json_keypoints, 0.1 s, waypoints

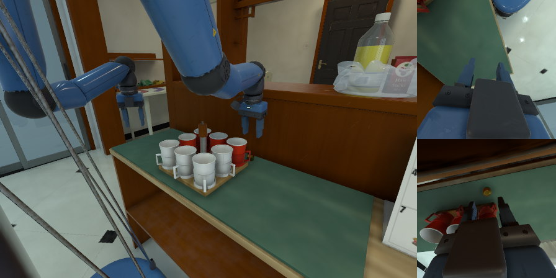R 621 -102 133, 11 0 -99, 0 -100 0, 50. L 345 302 157, 1 0 -100, -81 58 -1, 50. Base. Camera -3 -444 393, 68 63 -38, 67 -74 -2
{"right": {"points": [607.5, -102.0, 252.0, 620.9, -66.9, 132.8, 621.1, -136.9, 132.8]}, "left": {"points": [344.6, 301.9, 276.9, 316.9, 322.1, 156.7, 374.0, 281.4, 157.2]}, "base": [0.0, 0.0, 0.000]}

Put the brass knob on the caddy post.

{"right": {"points": [607.2, -101.8, 244.0, 620.9, -66.9, 124.8, 621.1, -136.9, 124.8]}, "left": {"points": [343.0, 301.4, 276.3, 316.4, 322.4, 156.0, 373.3, 281.4, 156.7]}, "base": [0.0, 0.1, 0.000]}
